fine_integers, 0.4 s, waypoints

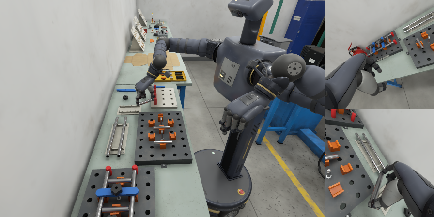R 537 -98 980, 0 0 -100, 96 28 0, 54, tips 15 -1 125, 15 91 125, 6 45 63, -10 42 56, -22 42 51. L 364 381 1136, 0 0 -100, -100 0 0, 17, tips 15 -25 125, 15 -69 125, 7 -43 75, -10 -40 66, -22 -39 60. Base. Camera 698 717 1504, -25 -78 -57, -95 30 1
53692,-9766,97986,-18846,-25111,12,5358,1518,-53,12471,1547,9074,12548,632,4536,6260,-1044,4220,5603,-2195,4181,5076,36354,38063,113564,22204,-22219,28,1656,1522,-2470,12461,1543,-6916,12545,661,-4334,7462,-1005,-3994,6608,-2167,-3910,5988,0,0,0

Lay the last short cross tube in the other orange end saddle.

48572,-4499,97464,-23828,-20483,54,3855,1525,1365,12561,1607,7698,12593,635,4456,6313,-1019,4206,5622,-2155,4180,5068,36349,38084,113542,22210,-22215,26,1633,1523,-2431,12493,1545,-6946,12581,658,-4332,7469,-1008,-4000,6686,-2130,-3913,6022,-1,1,-1
